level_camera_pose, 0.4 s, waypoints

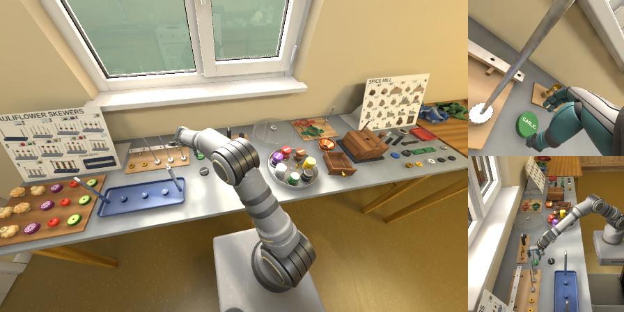R -175 583 544, 0 100 0, 23 0 97, 55, tips 13 5 105, 18 74 105, 3 73 105. Base. Camera 636, 0 75 66, 100 0 0
R456646386500600500523500597055t500500500i500500500m500500500 B500500500

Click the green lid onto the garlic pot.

R456656387500600500523500597055
